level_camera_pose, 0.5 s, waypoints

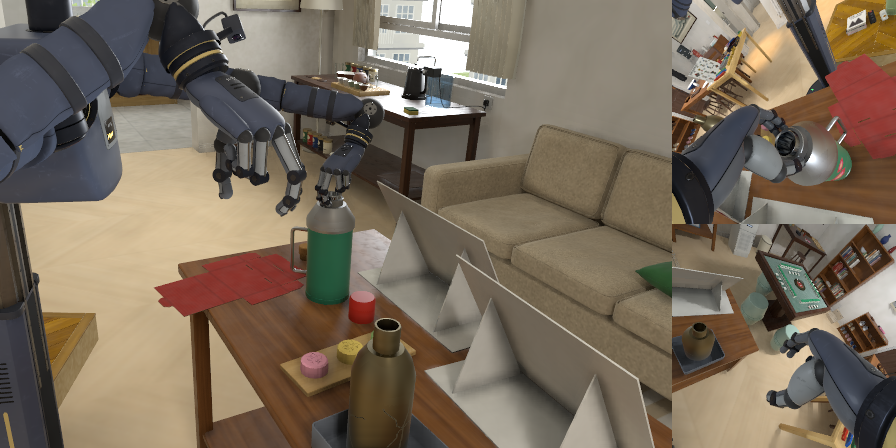R -80 227 634, 0 100 0, 90 0 -44, 65, tips 15 7 124, 24 86 126, 6 86 126, -10 40 66, -22 39 60. L 17 486 1347, 1 100 -2, 64 1 77, 46, tips 26 -17 124, 23 -80 125, 5 -75 125, -10 -43 56, -22 -41 51. Camera 749, 2 38 93, 100 -5 0
R480557408500600500590500456065t500500500i500500500m500500500r500500500l500500500 L504622587501600498564501577046t500500500i500500500m500500500r500500500l500500500

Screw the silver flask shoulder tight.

R480557408500600500590500456064m500499500r500501500l500500499 L504626588500600500574500567031t494464489i499523495m500518494l501501501
